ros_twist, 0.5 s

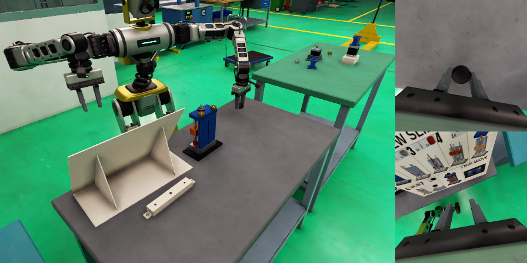R 377 -366 293, 14 0 -99, 0 -100 0, 40. L 376 368 73, 0 0 -100, 20 -98 0, 39. Base. Camera 1233 -534 703, -68 49 -55, 59 81 0

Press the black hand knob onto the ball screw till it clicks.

right_twist: {linear: {x: 0.000, y: 0.000, z: 0.000}, angular: {x: 0.00, y: 0.00, z: 0.00}}
right_gripper: {position: 0.040}
left_twist: {linear: {x: 0.058, y: -0.168, z: 0.107}, angular: {x: 0.00, y: 0.00, z: 0.00}}
left_gripper: {position: 0.029}
cmd_vel: {linear: {x: 0.000, y: 0.000}, angular: {z: 0.000}}
